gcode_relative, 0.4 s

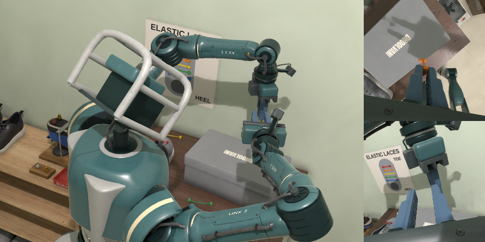R 454 18 398, 51 86 -5, 86 -51 0, 24. L 522 93 345, 7 -2 -100, -32 -95 0, 8. Base. Camera -315 -885 1113, 42 73 -54, 89 -46 7

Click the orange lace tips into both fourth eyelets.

T2 G91 G1 X-21.9 Y-15.8 Z67.9 A-0.7 B-2.2 C-32.7 S5.7
